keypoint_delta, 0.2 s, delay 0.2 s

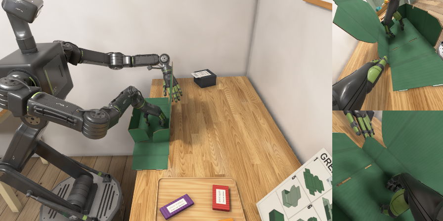R -94 725 997, 0 100 0, 98 0 18, 46, tips 14 16 124, 21 77 125, 5 78 125, -13 79 121, -27 80 109. L -15 720 1269, 0 100 0, -31 0 95, 28, tips 55 -104 74, 27 -140 101, 4 -154 101, -17 -142 101, -40 -123 85. Base. Camera 1543, -2 55 84, 100 5 0

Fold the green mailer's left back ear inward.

R500504500494499499503500501t501499500i500500500m499501500r500500500l500500500 L485500499499500504499500495i501497496m500500500r500497496l499500500 B500500500
